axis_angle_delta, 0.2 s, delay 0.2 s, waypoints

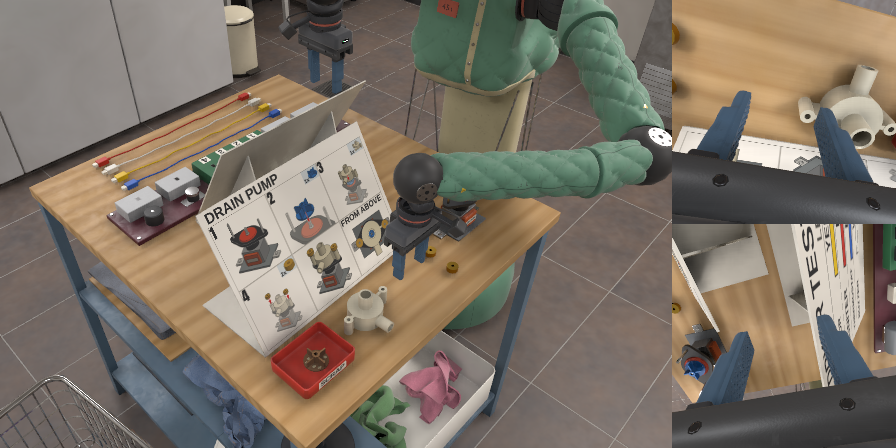R 735 -39 332, 0 0 -100, -18 -98 0, 55. L 899 274 103, 0 0 -100, 99 -17 0, 55. Base. Camera 1681 646 948, -62 -43 -65, -57 82 0

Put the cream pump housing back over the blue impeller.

right position: 0.0 0.1 0.0; rotation: 0.10 0.09 0.99 0.4
left position: 0.8 -0.5 -0.1; gripper: 5.0
base: 0.0 0.1 0.0
